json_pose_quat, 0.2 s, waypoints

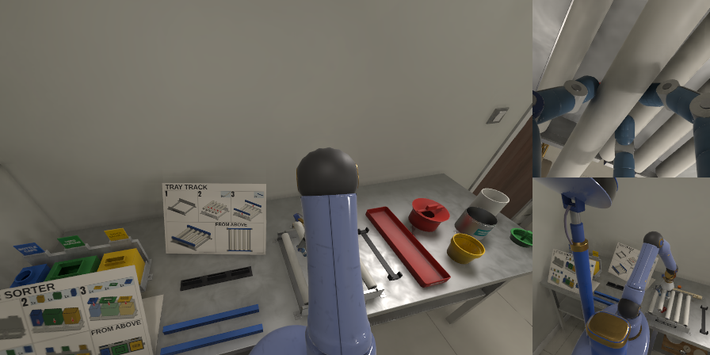R 449 -146 113, 0 0 -100, 2 -100 0, 32, tips 0 -29 146, 17 13 144, -17 14 144. Base. Camera 24 131 828, 77 -18 -61, -23 -97 0
{"arm": {"position": [0.449, -0.146, 0.113], "rotation": [0.000, -1.000, -0.011, -0.002], "gripper": 0.032, "thumb": [0.000, -0.029, 0.146], "index": [0.017, 0.013, 0.144], "middle": [-0.017, 0.014, 0.144]}, "base": [0.000, 0.000, 0.000]}

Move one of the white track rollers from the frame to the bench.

{"arm": {"position": [0.446, -0.117, 0.149], "rotation": [0.000, -0.997, -0.072, -0.002], "gripper": 0.018, "thumb": [0.000, -0.018, 0.142], "index": [0.013, 0.007, 0.141], "middle": [-0.013, 0.007, 0.141]}}
